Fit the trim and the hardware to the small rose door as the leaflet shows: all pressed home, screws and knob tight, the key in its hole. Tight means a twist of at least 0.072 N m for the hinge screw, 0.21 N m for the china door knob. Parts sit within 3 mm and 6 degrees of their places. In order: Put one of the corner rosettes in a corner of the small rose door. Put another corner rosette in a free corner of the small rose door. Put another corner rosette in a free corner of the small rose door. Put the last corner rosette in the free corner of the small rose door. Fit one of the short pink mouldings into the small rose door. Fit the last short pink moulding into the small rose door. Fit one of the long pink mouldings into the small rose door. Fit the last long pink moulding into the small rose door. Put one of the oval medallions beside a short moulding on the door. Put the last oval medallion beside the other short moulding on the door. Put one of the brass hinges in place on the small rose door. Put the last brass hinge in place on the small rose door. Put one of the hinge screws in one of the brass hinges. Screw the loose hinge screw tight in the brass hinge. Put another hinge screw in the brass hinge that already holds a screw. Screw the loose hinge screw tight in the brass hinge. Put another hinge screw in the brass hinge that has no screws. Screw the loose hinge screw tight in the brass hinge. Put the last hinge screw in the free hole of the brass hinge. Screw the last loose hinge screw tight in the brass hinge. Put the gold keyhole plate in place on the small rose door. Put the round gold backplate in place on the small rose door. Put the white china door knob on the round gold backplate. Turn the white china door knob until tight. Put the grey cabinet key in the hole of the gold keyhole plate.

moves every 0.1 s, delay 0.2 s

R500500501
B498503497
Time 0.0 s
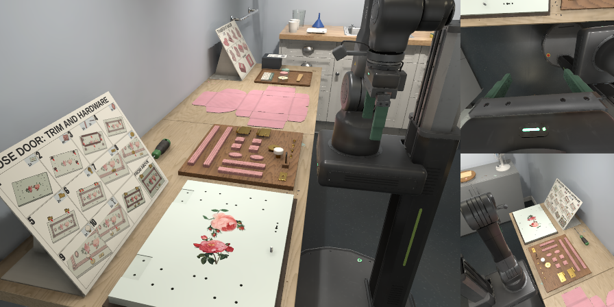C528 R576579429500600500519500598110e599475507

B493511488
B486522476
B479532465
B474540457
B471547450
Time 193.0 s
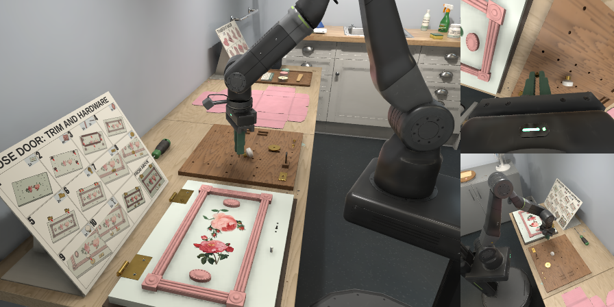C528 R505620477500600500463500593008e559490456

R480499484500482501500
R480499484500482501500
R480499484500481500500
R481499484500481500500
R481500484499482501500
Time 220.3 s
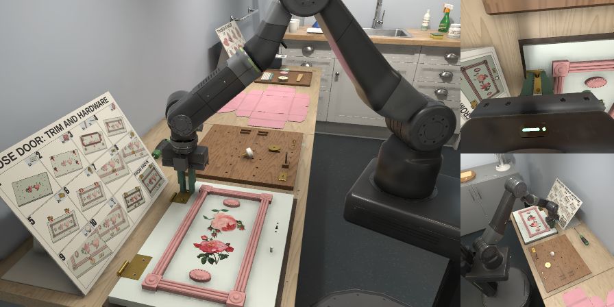C528 R472636452501600500600499498014e535510443

R501499500500448500500
R501499500500448500500
R501499500500447500500
R501499500500447500500
R501499501500448500500
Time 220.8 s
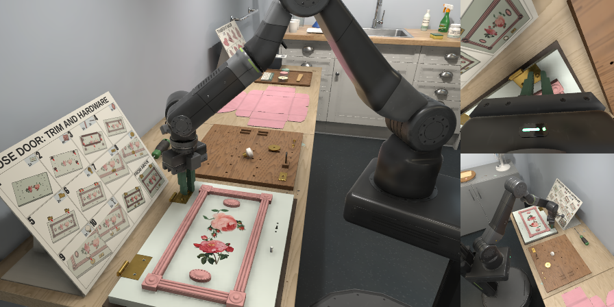C528 R472636452500600501555499584014e535510442

R502499501500448500500
R502499500500447500500
R501499500500447500500
R501499500500448500500
R501499500500448500500
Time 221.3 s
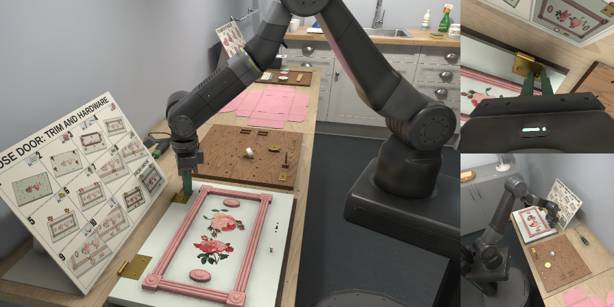C528 R472636452500600501458499591014e536510442

R501499500500447500500
R501499500500447500500
R501499500500448500500
R501499501500448500500
R501499501500448500500
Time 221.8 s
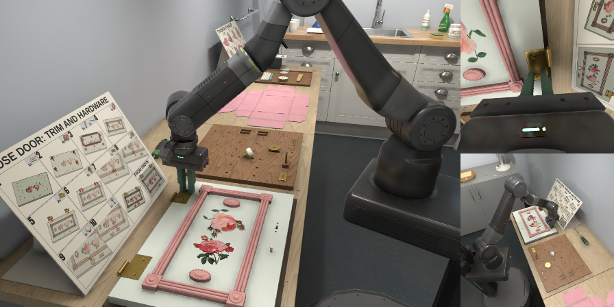C528 R472636452500600500401500512014e535510442

R501499500500448500500
R502499500500447500500
R502499500500447500500
R501499500500448500500
R501499500499451500486
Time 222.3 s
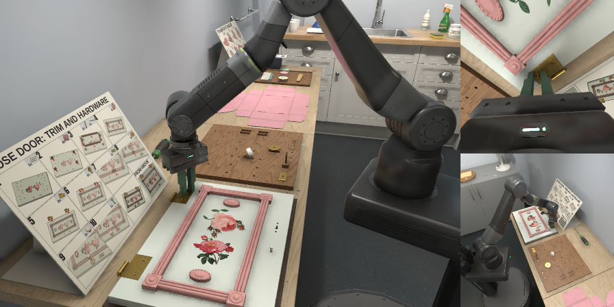C528 R472636452500600500437500422014e535510443

R501499500499467500500
R501499500500488501500
R501499500500517501500
R501499500500541500500
R501499500500551500500
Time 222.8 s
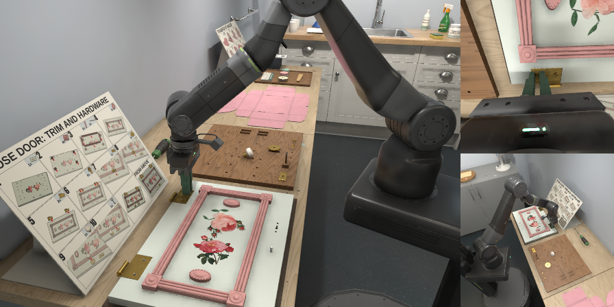C528 R472636452500600500470500405008e536510443

R501499500500552500500
R501499500500552500500
R501499500500552500500
R501499500500552500500
R501499500500552500500
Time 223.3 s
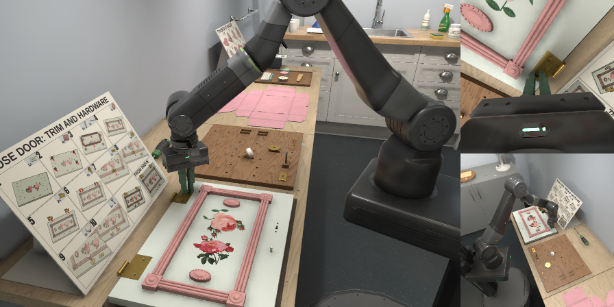C528 R472636452500600500404500473008e535510443

R501499500500553500500
R501499500500553500500
R501499500500552500500
R501499500500552500500
R501499500500552501500
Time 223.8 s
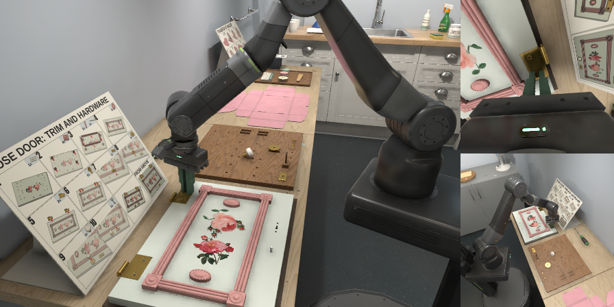C528 R472636452500600500426500567008e535510443

R500499500500552501500
R500499500500552500500
R500499500500552500500
R500499500500552500500
R500499500500552501500
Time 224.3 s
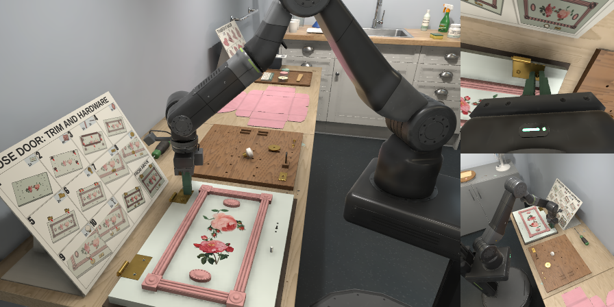C528 R472636452501600500517500599008e535510443

R500499500500552501500
R500499501500552500500
R501499501500552500500
R501499501500552501500
R501498501501552501500
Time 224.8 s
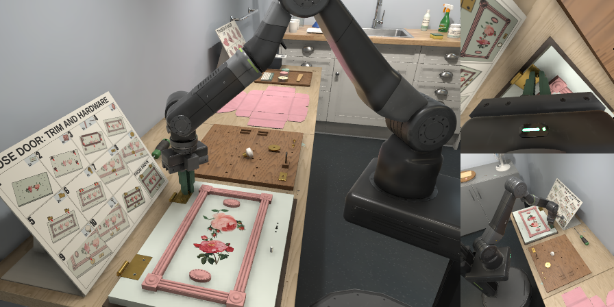C528 R472636452501600500592499539008e535510443

R501498501501553500500
R501498501500552500500
R501498501500552501500
R501498501500552500500
R501498501500549500515
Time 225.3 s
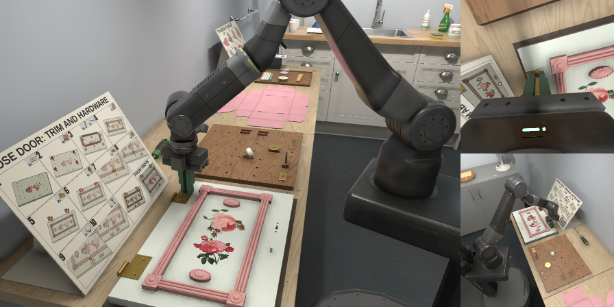C528 R472636452500600499582499443008e535510443

R501498500501533500506
R501498500501515500500
R501498500500505500500
hold
hold
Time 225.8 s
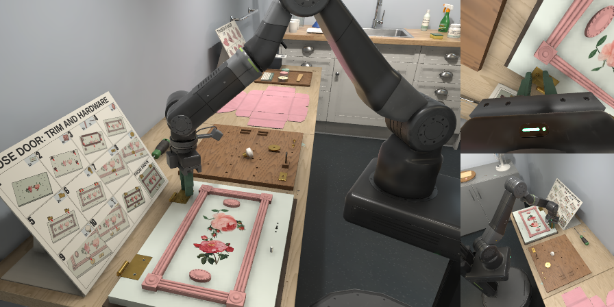C528 R472635452500600500543500409013e535510443

hold
hold
R502499501500478501500
R502499501500455501500
R501499500500448500500
R501500500500448500500
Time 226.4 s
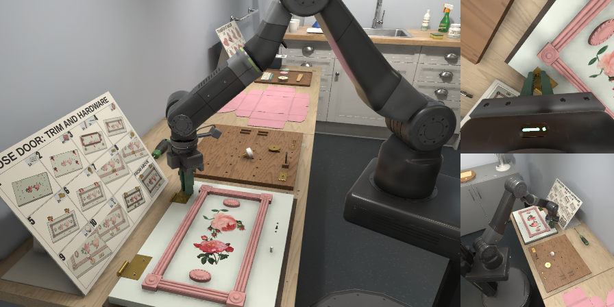C528 R472635452500600500570500429014e536510443

R501500500500448500500
R502499500500448500500
R501498500500448500500
R501499500500448500500
R501499500500448500500
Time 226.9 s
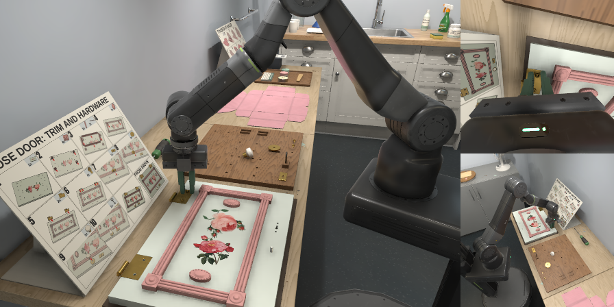C528 R472636452500600500598500521014e535510443

R501499500500448500500
R501499501500447500500
R502499501500447500500
R502499500500448500500
R501499500500448500500
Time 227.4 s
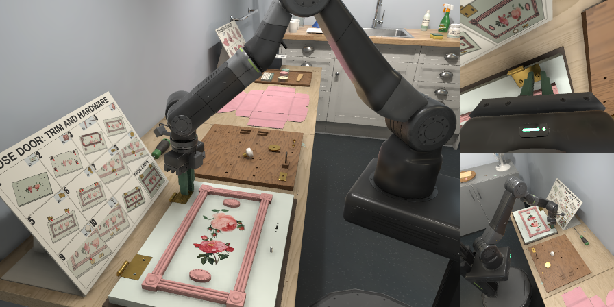C528 R472636452500600500534500594014e535510443

R501499500500448500500
R501499500500448500500
R501499500500448500500
R501499500500448500500
R501499500500448500500
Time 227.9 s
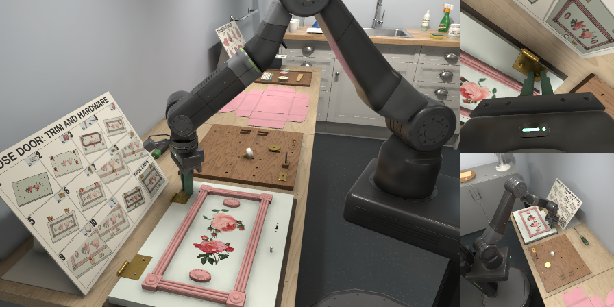C528 R472636452500600500439500579014e535510443

R501499500500448500500
R501499500500448501500
R501499501500448501500
R502499501500448500500
R502499500500447500500
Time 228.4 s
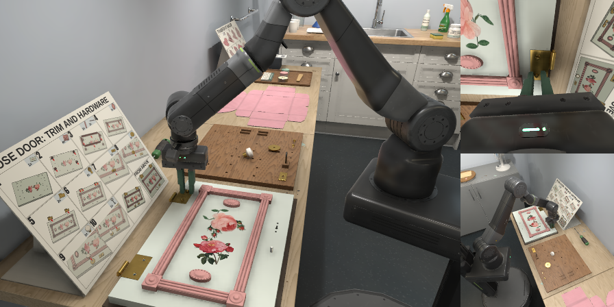C528 R472636452499600500400499491014e536510443

R501499500500447500500
R501499500500448500500
R501499500500448500500
R501499500500451500486
R501499500500467500500
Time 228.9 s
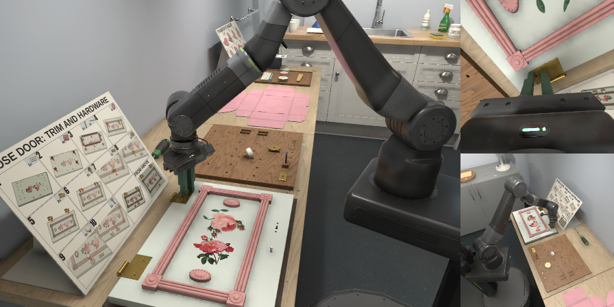C528 R472636452500600500455500411014e535510443

R502499500500485500500
hold
R501499500500499501500
hold
hold
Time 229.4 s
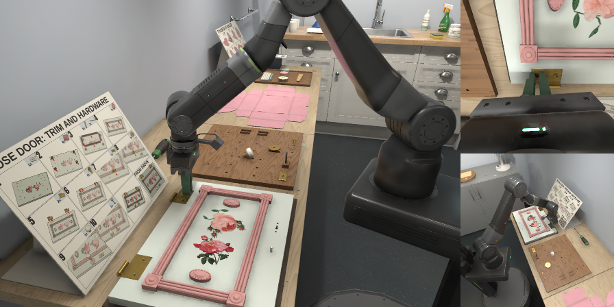C528 R472636452500600500485500401007e536510443

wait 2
R501499500499522500500
R501499500499544500500
R501499500500550500500
R501499500500550500500
R501499500500550500500
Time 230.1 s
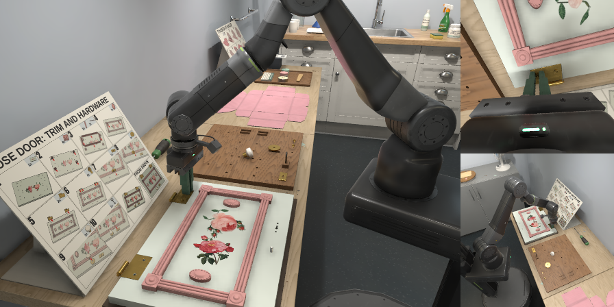C528 R472636452500600500445500416007e536510443

R501499500500550500500
R501499500500551500500
R501499500500551500500
R501499500500550500500
R501499500500550500500
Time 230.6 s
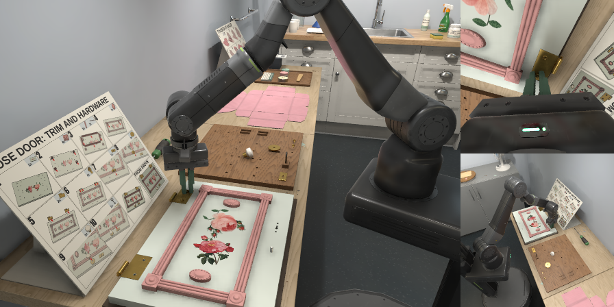C528 R472636452500600500400500498007e536510443

R501499500500551500500
R501499500500551500500
R501499500500550500500
R501499500500550500500
R501499500500551500500
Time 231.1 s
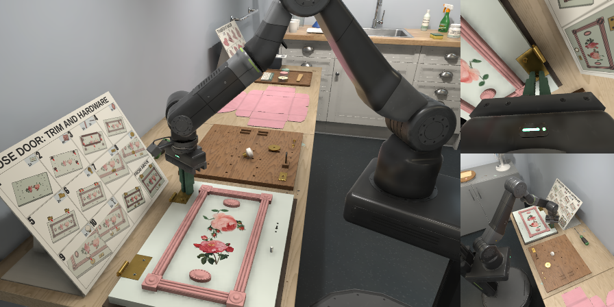C528 R472636452500600500442500582007e535510442

R501499500500551500500
R501499500500550501500
R501499500500550501500
R501499500500551500500
R501499500500551500500
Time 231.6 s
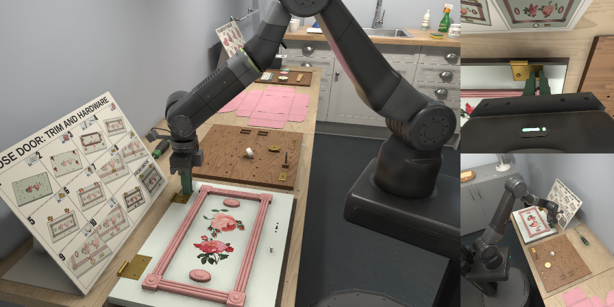C528 R472636452500600500535500594007e535510443

R501499500500550500500
R501499500500550500500
R501499500500551500500
R501499500500548501500
R501500500500536501500
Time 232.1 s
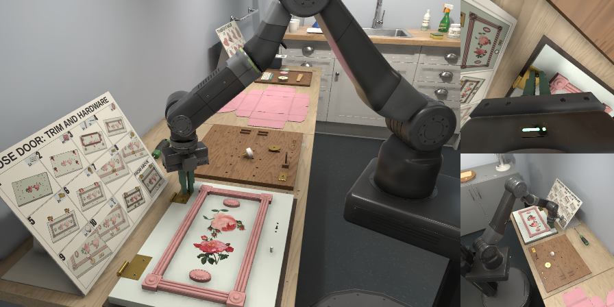C528 R472636452501600500597499524007e535510443

R501501500500524500500
R501501500500519500500
R501501500500518500500
R501501500500517500500
R501501500500517500500
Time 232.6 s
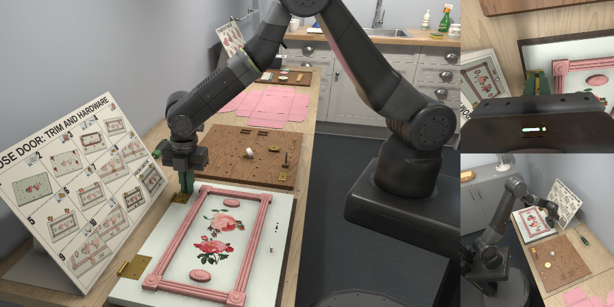C528 R472636452500600500594500467007e535510443

R501501500500518501500
R501501500500518501500
R501501500500517500500
R501501500500517500500
R501501500500518500500
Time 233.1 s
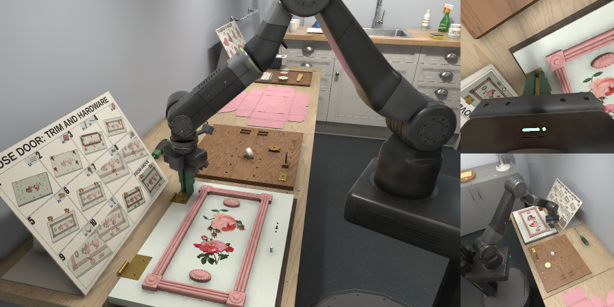C528 R472636452500600500579500438007e535510443

R501501501500518500500
R502500501500517501500
R502499501500516501514
R502499501500513500506
R502499500500509500500
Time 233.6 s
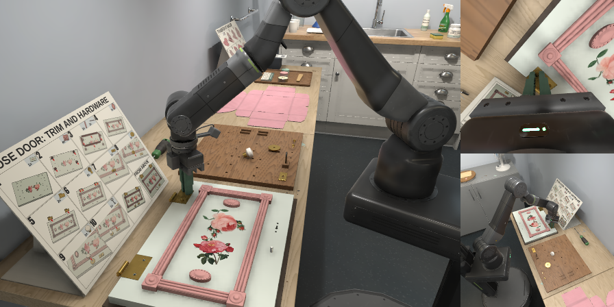C528 R472636452500600500554500416008e536510443

hold
R501499500500501500500
hold
hold
hold
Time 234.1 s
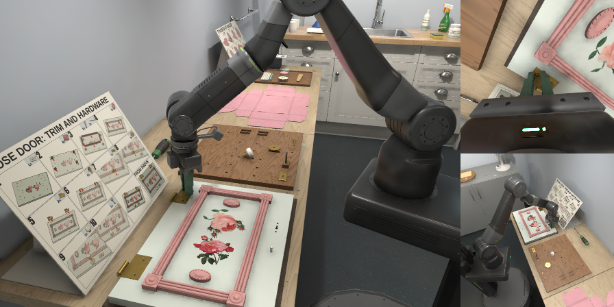C528 R472636452500600500544500410014e535510443

hold
R502491500500498500500
R503482502500495500500
R512475510500491500500
R524475520500487500504
R534482528500484500500
R539492533500483500500
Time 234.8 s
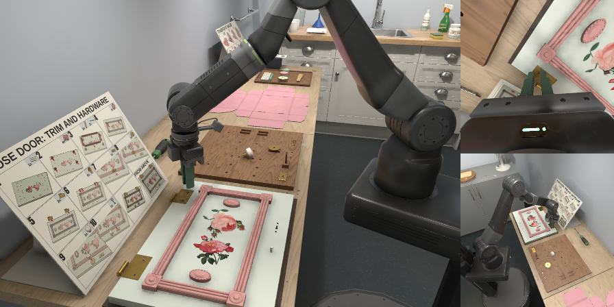C528 R475628455500600500554500416014e543503446

R541497535500483500500
R542499535500483499500
R542499535500483499500
R542499536500482500500
R542499536500482500500
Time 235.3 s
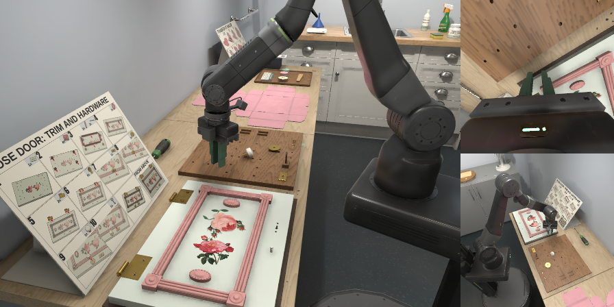C528 R496624473500600500578500437018e554494456

R542499535500483500500
R542500535501483500500
R542500535501482500500
R541499535501482499500
R541499535500483499500
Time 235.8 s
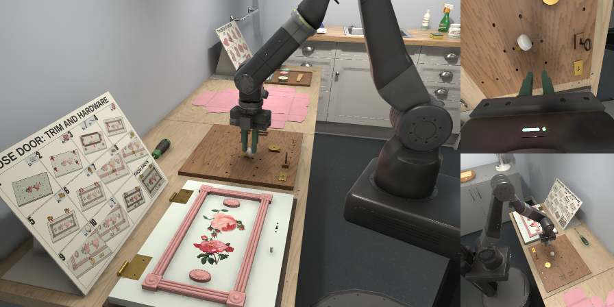C528 R519624493500600499594500467018e564489466

R542500535500483500500
R542500535501482500500
R541503535501482499500
R538507533501483499500
R531513527500484500500
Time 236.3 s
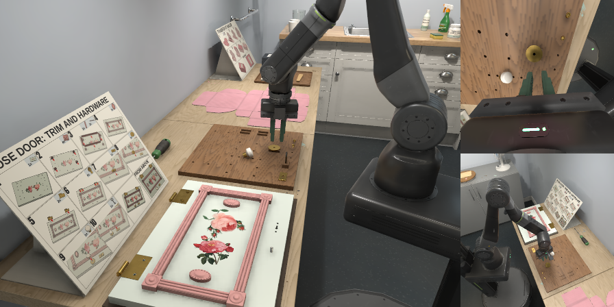C528 R542624513500600499600500501018e573487478

R522517519500485500500
R512515510501489499500
R504509503501494499500
hold
hold
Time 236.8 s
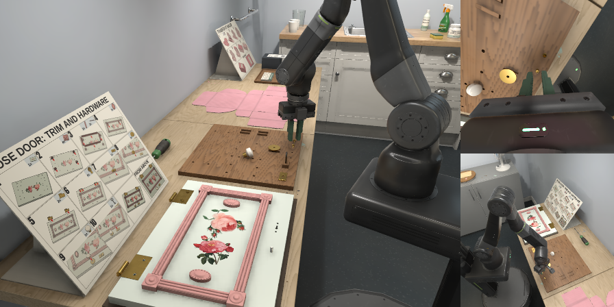C528 R554632524500600499596500526018e572490488

hold
hold
hold
R500500498
hold
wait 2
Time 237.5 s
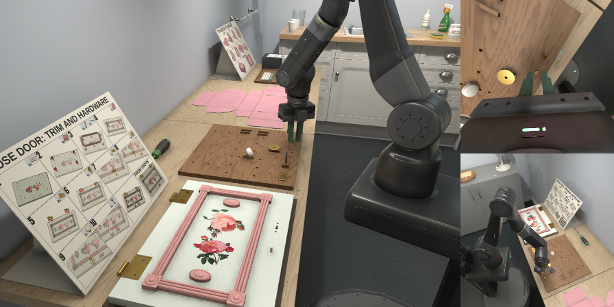C528 R554632524501600500596499527018e572491487

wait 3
R500504500
R500509500500499501500
R500509499
R501507499
hold
hold
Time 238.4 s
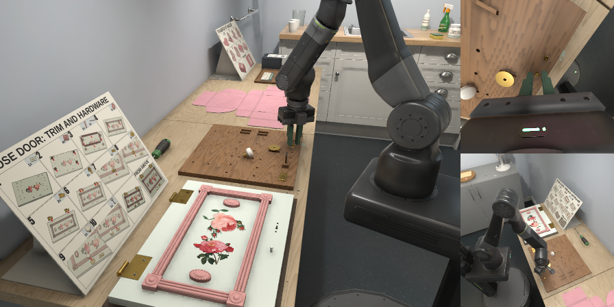C528 R554636524500600500596500528018e569493490

R500499500501500500482
hold
R500500499
hold
hold
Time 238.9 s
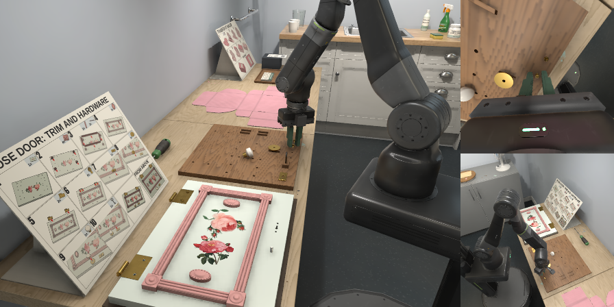C528 R554636524500600500596500528018e569493490

hold
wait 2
R501496499
R500492499500499500500
R500489499500497500500
R501485499500495500500
